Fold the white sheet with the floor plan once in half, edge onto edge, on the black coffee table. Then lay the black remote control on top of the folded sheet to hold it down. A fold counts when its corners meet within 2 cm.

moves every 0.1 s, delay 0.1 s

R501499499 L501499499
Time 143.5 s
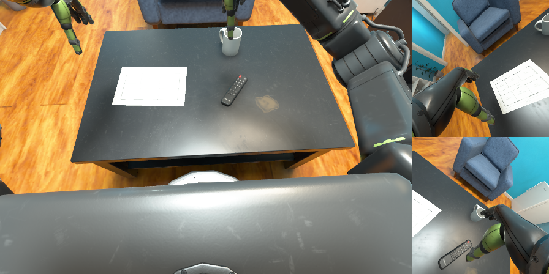C566 R518578377501600500496500600096t515488623i521606624m504606625r487607622l472604602e579562317 L419575361500600501504501400096t515512623i521394624m504394625r487393622l472396602e386572285

R501501499 L501501499
R501508499e500509500 L501508499e500509500
R500517500e500518500 L500516500e500518500
R500523500e500523500 L500523500e500523500
R500524499e500524499 L501524499e500524499
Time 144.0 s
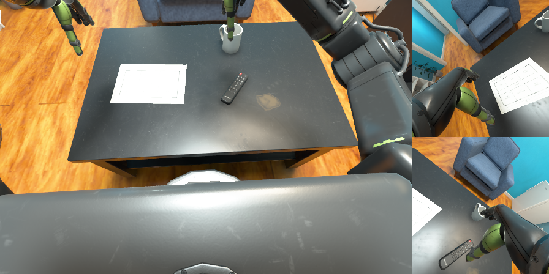C566 R517580376501600500493500600096t515488623i521606624m504606625r487607622l472604602e579562317 L418577358500600501506501400096t515512623i521394624m504394625r487393622l472396602e387572281

R501522499e501523499 L501522499e500522499
R501519500e500520500 L501518500e500520500
R501515500e500518501 L501514499e500518502
R501508499e499512501 L501508499e501513503
hold
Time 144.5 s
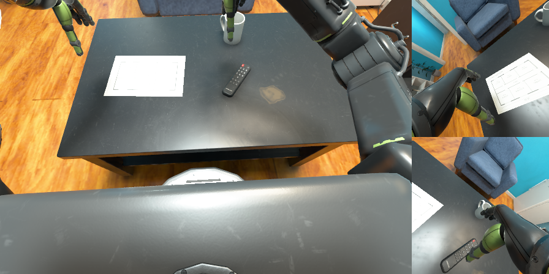C566 R515580377501600500495501600096t515488623i521606624m504606625r487607622l472604602e577562317 L415577360500600501505501400096t515512623i521394624m504394625r487393622l472396602e384573283

hold
hold
hold
L500499499
Lm500503500
Li498500500m500520498r500513502l500503502
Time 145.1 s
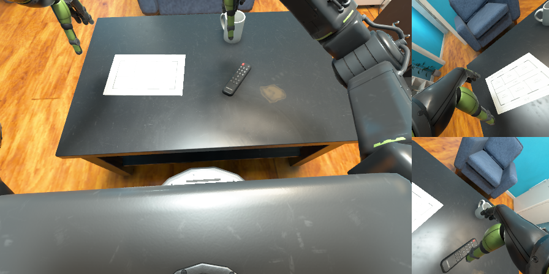C566 R515578377501600500494500600096t515488623i521606624m504606625r487607622l472604602e576562317 L415575360500600501505501400096t515512623i521394624m504394625r487393622l472396602e384572284

Li496500500m500547483r500546492l502524507
Li495500500m502556459r502562468l506556494
Lm502541454r503551450l507562465
Li498500500m502517466r502523453l505539452
Ll501510465
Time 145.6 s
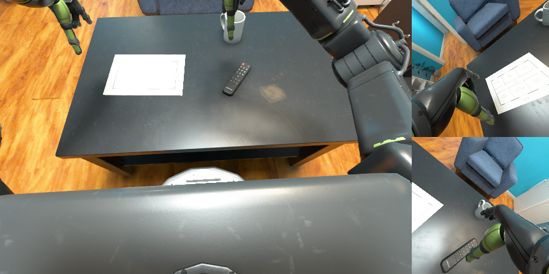C566 R515578377501600500494500600096t515488623i521606624m504606625r487607622l472604602e576562317 L415575360500600501505501400073t515512623i516395624m506453589r489456593l477450597e384572284

Lr500500491l500498486
Rt500502501i500498501m500498500r500498500l500498501 Lt500498501i499502501r500499497l500499495
R501500499500499500500t500512501i500488501m500488500r500488500l500491505 L502500501500502500500t500488501i500511501l501500497
R502502498500497500500t500511501l500492504 L504502502500505500500i500512501
R503505498500494500500t500511500i500489500m500488500r500489500l501493503 L506506503500510500500t500487501i500512500
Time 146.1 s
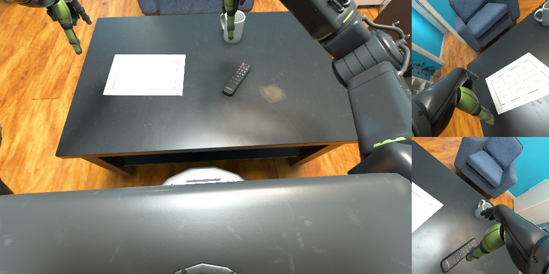C566 R515578377501600500494500600096t515491624i521602625m504603625r487603622l472602604e577562317 L415575360500600501504501400067t515510624i515399625m506457575r490460566l478461560e384572284

R504507497500492500500t500504500i500496500m500495500l501495502 L508509504501515500500i500505500
R505508497500491501500t500503500i500499500m500499500r500497500 L509510505501518500500t500495498i500504500
R506509497500491501500i500499500m500498500r500498500 L509511506500518500500t499500500i500507500m500500499r500500499l500500499
R505510496500490500500 L509511506500518500500t500502500i500502500r501500500l500501500
R505510496500490500500 L509511506500518500500t500499500
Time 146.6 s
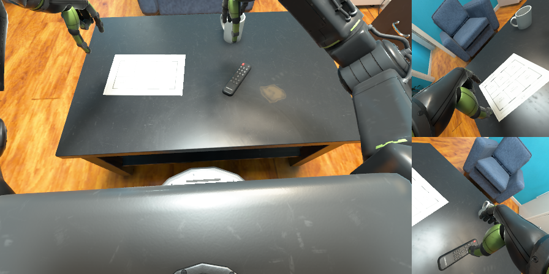C566 R517582376500600500480500598075t515502624i521591625m504592625r488592622l473591609e582565315 L419580363500600501477501403046t515496624i515412625m506457575r490460566l479461559e385574284

R505509496500490500500 L509510506500518500500r500500501
R505509497500491500500 L510510506500518499500
R505509497500491500500 L510511505501518499500l500499500
R505509497501490501500 L509511505501518500500
R505509496500490501500 L509511505500518500500
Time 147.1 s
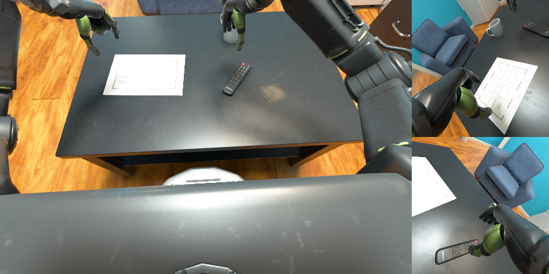C566 R519588374501600500462501593073t515502624i521591625m504591625r488591622l473591609e586568311 L424587367501600501446501416045t515495624i515412625m506457574r490460566l479461560e388576286

R505509496500491500500 L509510506500518500500
R505509497500491500500 L509510506500518500500
R505509497500490500500 L509510506500518500500
R505509497500490500500 L509510506501518500500
R505509496500491500500 L509511505501518500500
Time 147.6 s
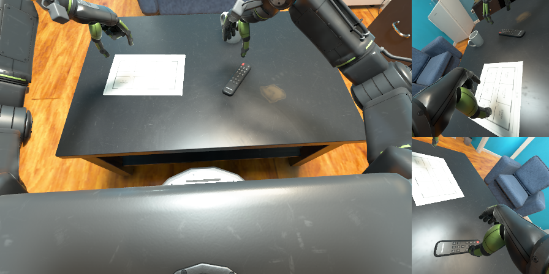C566 R522594373500600500445500584073t515502624i521591625m504591625r488591622l473591609e591571308 L429594370501600500421501439045t515495624i515412625m506457574r490460566l478461560e393577292

R504510496500491500500 L509511505500518500500
R505509497500490500500 L510510506500518500500
R505509497500490501500 L510511506500518500500
R505509496500491501500 L509511506500517500500
R505509496500491500500 L508513506500517500500
